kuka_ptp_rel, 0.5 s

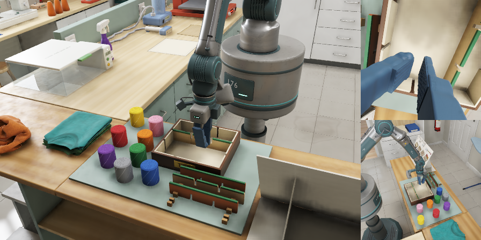R joints -16 45 107 0 28 -93, 537 144 95, 0 -1 -100, -94 -34 1, 12. Torso joints 355. Base. Camera 1172 685 703, -59 -60 -53, -70 72 -4

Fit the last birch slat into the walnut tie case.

PTP_REL {A1 -4.68, A2 8.38, A3 -20.16, A4 0.00, A5 11.75, A6 4.67}
